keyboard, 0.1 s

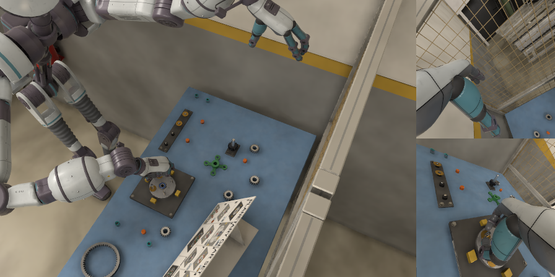R -211 1416 734, 0 100 1, 95 0 31, 10, tips 24 35 134, 26 77 136, 9 55 79. L 187 790 821, 15 98 10, -90 10 43, 119, tips 21 14 152, 30 -130 154, 6 -130 154. Camera 1458, -1 84 54, 100 1 0

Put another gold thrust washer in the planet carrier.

R> f2 x10
